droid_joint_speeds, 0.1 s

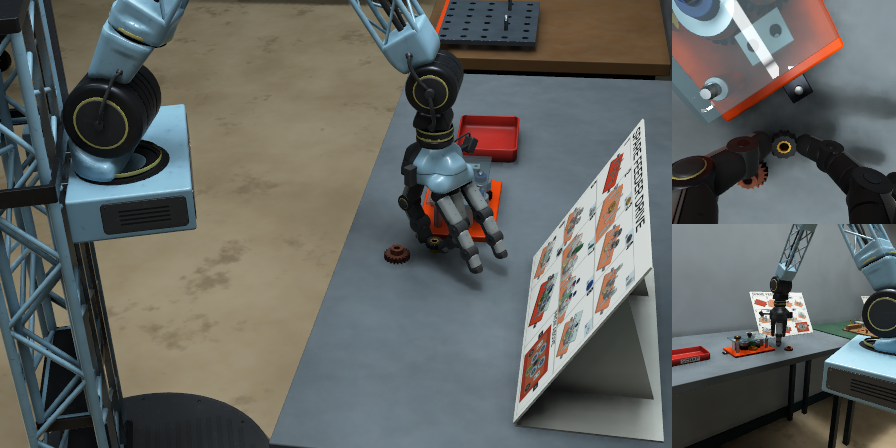R joints 16 26 -4 122 3 32 34, 566 -178 35, 0 0 -100, 55 -83 0, 21, tips 0 -23 176, 30 114 165, 0 21 178, -30 115 165. Torso joints 472. Camera 207 -1664 949, 11 86 -50, 99 -15 -5

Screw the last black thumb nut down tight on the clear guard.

[0.17, -0.23, 0.25, -0.03, -0.28, 0.24, -0.89, 0.96, 0.000, 0.000, 0.000, 0.000, -0.024, 0.013, 0.000, 0.000, 0.000, 0.000, -0.024, 0.012, -0.001]
